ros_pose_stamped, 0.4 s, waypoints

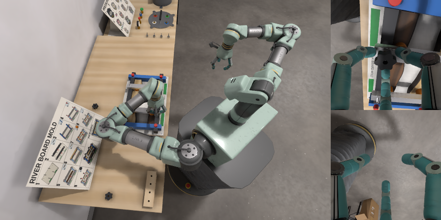R 334 -355 170, 0 1 -100, -29 -96 -1, 64, tips 0 -40 147, 35 20 147, -35 20 146. L 379 121 99, 0 0 -100, 11 99 0, 40, tips 0 27 146, 24 -14 146, -24 -14 147. Base. Camera 6 358 1002, 34 -27 -90, -65 -76 -1
right_pose: {position: {x: 0.3342, y: -0.3552, z: 0.1696}, orientation: {x: -0.989, y: 0.145, z: 0.000, w: 0.003}}
right_gripper: {position: 0.0640}
right_thumb: {thumb_x: 0.0000, thumb_y: -0.0400, thumb_z: 0.1469}
right_index: {index_x: 0.0347, index_y: 0.0200, index_z: 0.1468}
right_middle: {middle_x: -0.0347, middle_y: 0.0200, middle_z: 0.1465}
left_pose: {position: {x: 0.3793, y: 0.1209, z: 0.0990}, orientation: {x: -0.056, y: -0.998, z: 0.000, w: 0.002}}
left_gripper: {position: 0.0396}
left_thumb: {thumb_x: 0.0000, thumb_y: 0.0273, thumb_z: 0.1465}
left_index: {index_x: 0.0244, index_y: -0.0143, index_z: 0.1464}
left_middle: {middle_x: -0.0238, middle_y: -0.0142, middle_z: 0.1467}
base: {forward: 0.0000, left: 0.0000, turn_left: 0.000}

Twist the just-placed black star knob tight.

right_pose: {position: {x: 0.3343, y: -0.3545, z: 0.1698}, orientation: {x: -0.990, y: 0.139, z: 0.000, w: -0.001}}
right_gripper: {position: 0.0639}
right_thumb: {thumb_x: 0.0000, thumb_y: -0.0408, thumb_z: 0.1464}
right_index: {index_x: 0.0351, index_y: 0.0202, index_z: 0.1465}
right_middle: {middle_x: -0.0352, middle_y: 0.0204, middle_z: 0.1465}
left_pose: {position: {x: 0.3793, y: 0.1201, z: 0.0985}, orientation: {x: -0.058, y: -0.998, z: -0.001, w: 0.002}}
left_gripper: {position: 0.0156}
left_thumb: {thumb_x: 0.0000, thumb_y: 0.0176, thumb_z: 0.1448}
left_index: {index_x: 0.0152, index_y: -0.0083, index_z: 0.1438}
left_middle: {middle_x: -0.0139, middle_y: -0.0080, middle_z: 0.1442}
base: {forward: 0.0000, left: 0.0001, turn_left: 0.000}
